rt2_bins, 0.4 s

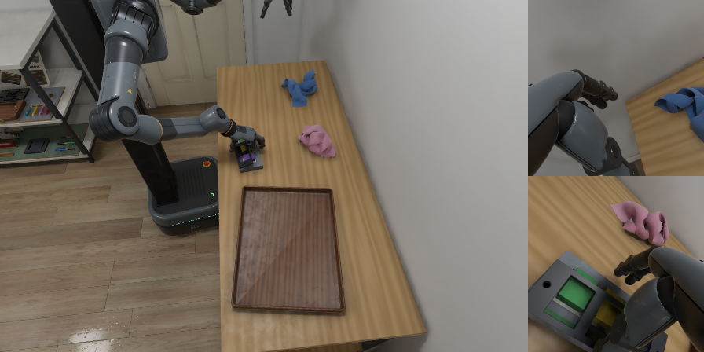R 337 -323 43, 0 0 -100, 100 -2 0, 96, tips 17 -12 122, 29 106 123, 6 107 124, -13 40 67. L 588 146 311, 0 0 -100, -100 0 0, 96, tips 17 13 122, 29 -106 123, 6 -107 125, -18 -107 121. Base. Camera 209 -1118 953, 14 57 -81, 97 -25 -1

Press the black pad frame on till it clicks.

0 130 128 124 128 128 128 0 128 128 128 128 128 128 128 128 128 128 128 128 128 128 128 128 128 128 0 128 128 128 128 128 128 128 128 128 128 128 128 128 128 128
